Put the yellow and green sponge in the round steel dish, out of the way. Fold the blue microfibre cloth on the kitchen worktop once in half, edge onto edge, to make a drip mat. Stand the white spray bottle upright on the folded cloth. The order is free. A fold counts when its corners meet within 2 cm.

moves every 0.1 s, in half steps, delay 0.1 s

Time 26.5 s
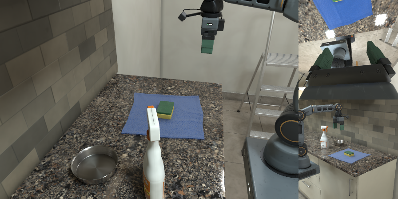C531 R550572461500600500522500598094e614536407

hold
R495506503500494502500
R489514507497484504500
R482526514495472507500
R473536518494460511500
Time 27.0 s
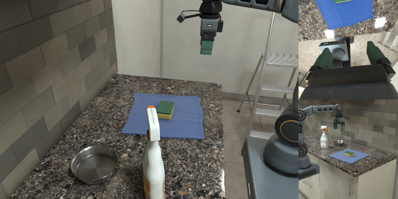C531 R548575462498600499513502599094e614536407

R469544520492452513500
R467546522492448515500
R468546524492448515500
R468546524492448515500
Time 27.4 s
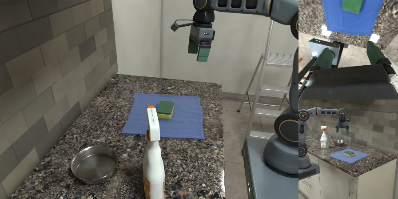C531 R542584466490599490476507597094e609537412

R467546522494450515500
R467546522494448515500
R469544522492448513500
R469546522492448513500
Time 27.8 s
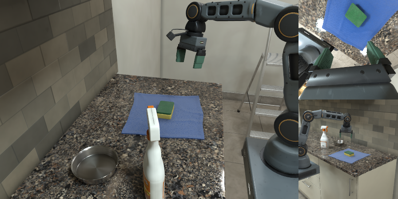C531 R534595471486597479440508579094e602539420

R469548522492448515500
R471548520492448515500
R471548518492450515500
R471550516494450515500
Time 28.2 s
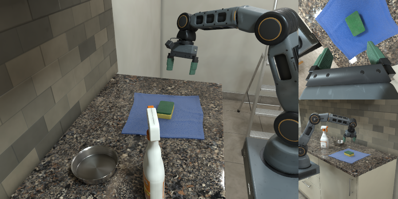C531 R528605476486593467413505549094e593544430

R467562516496462512500
R464574513
R469572506
R480556497500500500500
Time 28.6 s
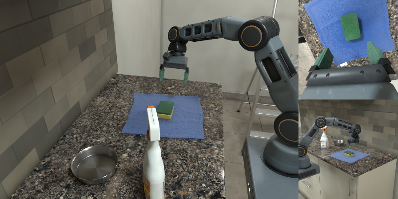C531 R521620479489591461404500529094e585552438

R493532495
R498512498
hold
hold
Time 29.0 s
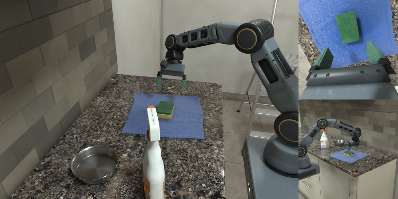C531 R519626478489591461404500529094e582554440

R494510487500498500500
R488524472500496500495
R484536459500494500500
R482544455500494500487
R484550457500496500500
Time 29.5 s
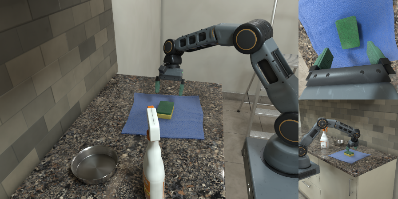C531 R517631472490591461403500526094e581554438

R487554464500498500493
R492546473
R495534481
R497516492
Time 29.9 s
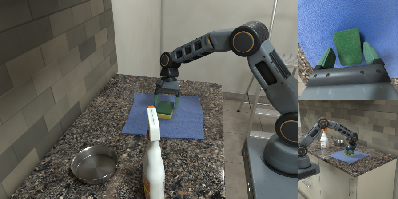C531 R514642464491591461403500524077e577556437

hold
hold
R500500500500500500475
hold
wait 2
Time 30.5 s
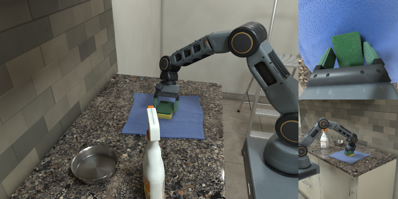C531 R514644463491591461403500524077e577556437

hold
hold
hold
hold
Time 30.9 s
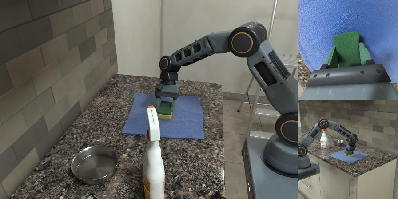C531 R514644463491591461403500524055e577556437

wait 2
R495480493
R488456484500502500500
R476436466500504500500
R465430451500506500500
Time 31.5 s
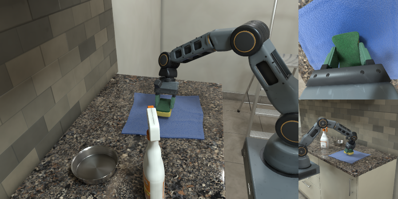C531 R512637461490591461403500525054e578555435

R449446432500506500500
R437468416500506500500
R432488410498506500500
R432498408498506502500
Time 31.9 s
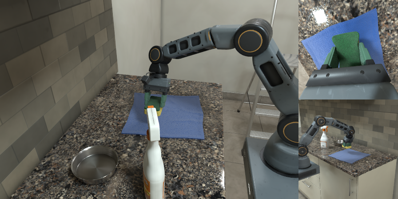C531 R500627445489592462404500529054e577552427

R432500408500506502500
R432500408500506500500
R432500410500506500500
R432502410500506500500
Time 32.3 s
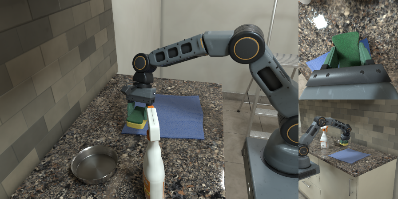C531 R485627424487592462406501534054e570554420

R430500409500506502500
R428500407498506502500
R430500407498506502500
R432504410500506500500
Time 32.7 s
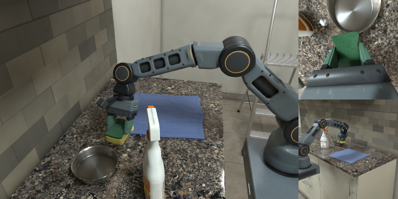C531 R470627404485591462407501538054e561561413

R435510414500506500500
R442518425500506502500
R457522445
R473524464500502502500
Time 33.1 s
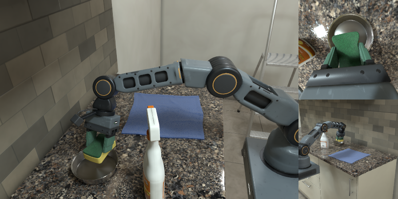C531 R457630386483592463409500542054e551573405

R486516484500502500500
R494504497
hold
hold
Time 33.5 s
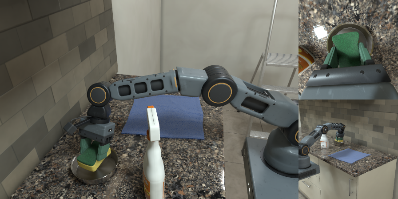C531 R454632382483592464410500543054e547579403

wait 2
R500520500
R500538498
R501544496
R500536498498500500518
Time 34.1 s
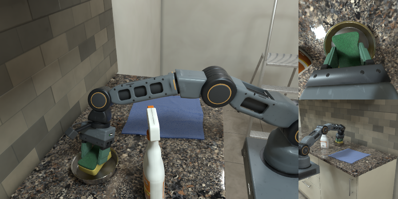C531 R454638382483592464410500543054e547580403

R500520500
hold
R500500500
hold
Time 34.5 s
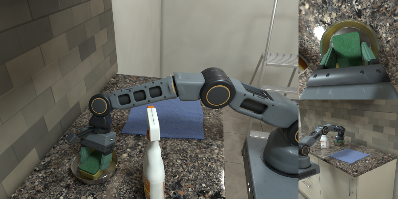C531 R454641382483591463410501543072e546581403

hold
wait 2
R502476500
R505448505
R516424518
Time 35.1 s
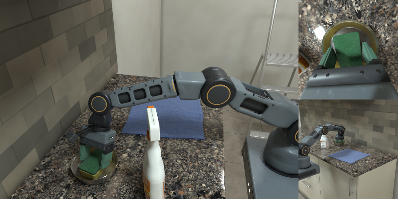C531 R454638382483591463410501543072e547581403

R527416534502502500496
R550442560503512496500
R569476581503524492491
R576498592505530491500
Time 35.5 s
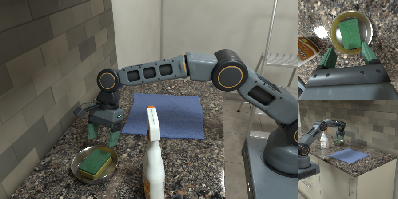C531 R463624392482592465413501548066e554568406

R578506594508532489495
R578508594506534487500
R579508596506534487496
R579508596506534489500
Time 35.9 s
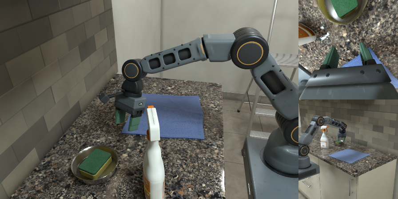C531 R480625413482595474427505569054e568554412

R580510594508534489495
R580510594508534487500
R578508594506532487495
R577508596506534489500
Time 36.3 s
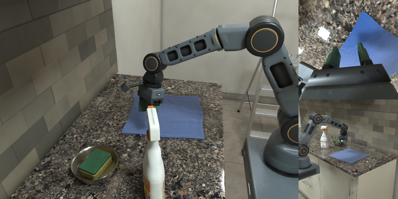C531 R497627433484597482448507585045e579547416

R578508594508534489495
R580508594508532487500
R580508594506532487495
R579508596506534489500
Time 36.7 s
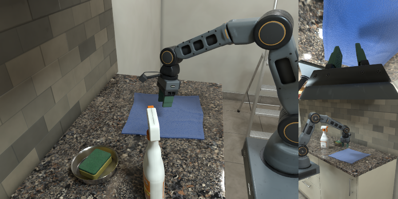C531 R514628454489599490471506595035e587544420

R580508594508534489495
R580508594508534487500
R578508594508534487497
R579514596506530489500
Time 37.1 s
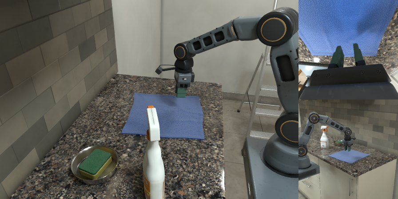C531 R532629474496600497497503600026e592543425

R576522592505522493500
R567536582505514497500
R560548573
R545548555500500498500
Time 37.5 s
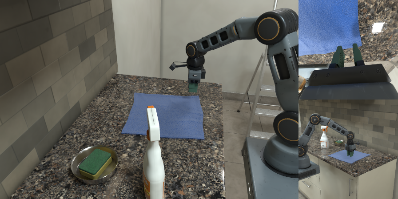C531 R548636493499600500511500599026e594545432

R527536536
R512520518
hold
hold
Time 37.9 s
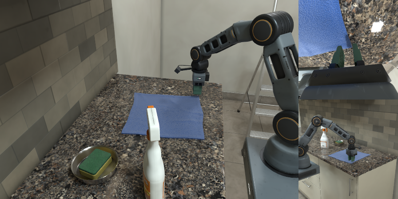C531 R553642499500600500511500599026e594548439

hold
R500512498
R499534494
R499540492
R499524494
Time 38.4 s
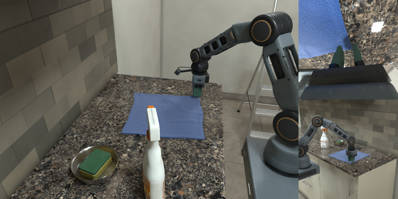C531 R553645499500600500511500599026e593549440

R500508498
R500506500
R500508500
hold
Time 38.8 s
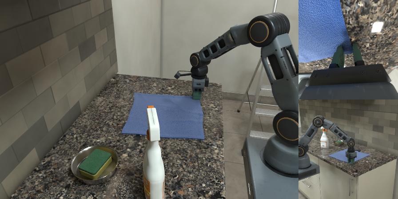C531 R553649498500600500511500599026e593550441

R500506498500500500490
R501506496
R499506492500500500490
R499506492500500500490
R499508492500500498492
